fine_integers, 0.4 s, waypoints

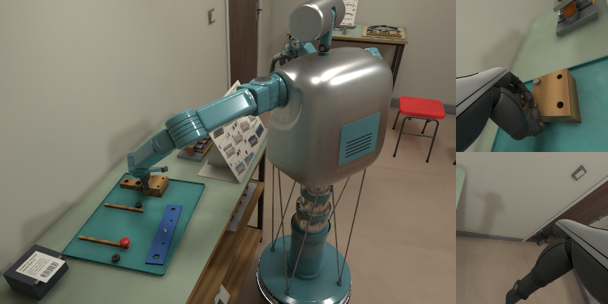R 515 -181 242, 0 0 -100, 100 0 0, 96, tips 15 -12 123, 21 106 124, 4 106 125. L 292 618 44, 5 0 -100, -98 18 -5, 7, tips 17 -31 106, 18 -62 108, 6 -43 74. Base. Camera -771 836 898, 72 -40 -57, -50 -86 -3
51502,-18107,24207,22206,22215,72,9600,1505,-1193,12310,2121,10563,12425,405,10616,12531,29186,61826,4393,-19863,23875,-503,707,1749,-3051,10621,1819,-6199,10803,633,-4318,7428,0,0,0

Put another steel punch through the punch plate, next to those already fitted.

51471,-18003,24135,22207,22220,-7,9600,1501,-1190,12311,2123,10560,12426,403,10614,12531,29261,61783,4374,-19774,23949,-649,364,1741,-3185,10572,1820,-5713,10663,632,-4336,7374,-36,45,0
